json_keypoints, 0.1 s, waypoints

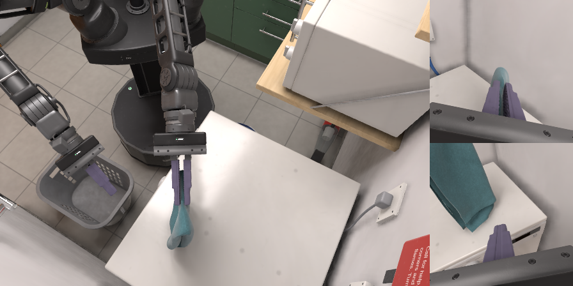R 704 -182 990, 69 39 -61, 50 -87 1, 0. L 820 -4 1130, 88 -21 -42, -23 -97 0, 9. Camera 1028 4 1810, -42 13 -90, 27 96 1
{"right": {"points": [620.7, -229.6, 1063.0, 698.6, -173.6, 990.2, 708.6, -191.0, 990.3]}, "left": {"points": [714.3, 21.0, 1180.8, 816.8, -18.1, 1130.0, 823.5, 10.6, 1130.1]}}

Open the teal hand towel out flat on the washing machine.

{"right": {"points": [620.2, -230.0, 1063.1, 698.1, -174.1, 990.3, 708.1, -191.4, 990.4]}, "left": {"points": [716.6, 36.6, 1178.9, 819.5, -0.8, 1128.1, 825.5, 25.4, 1128.0]}}
